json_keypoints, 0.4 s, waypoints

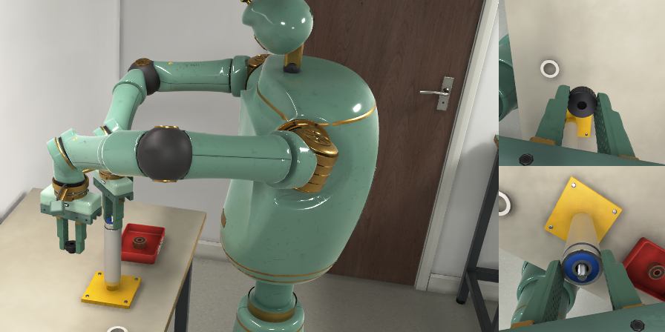R 404 -35 211, 0 0 -100, 50 -87 0, 38. L 477 171 272, 0 0 -100, 91 -42 0, 26. Base. Camera 349 1385 1056, -16 -89 -43, -99 13 9
{"right": {"points": [404.1, -35.2, 330.9, 389.1, -9.9, 211.0, 418.1, -60.3, 210.8]}, "left": {"points": [477.2, 170.9, 392.0, 497.9, 161.5, 272.0, 456.3, 180.5, 272.1]}, "base": [0.0, 0.0, 0.000]}

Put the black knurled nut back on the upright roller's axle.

{"right": {"points": [403.4, -34.7, 326.0, 398.2, -25.7, 206.1, 408.0, -43.4, 206.0]}, "left": {"points": [476.8, 170.4, 391.7, 485.9, 166.3, 271.7, 467.7, 174.7, 271.7]}, "base": [-0.4, 0.3, 0.000]}
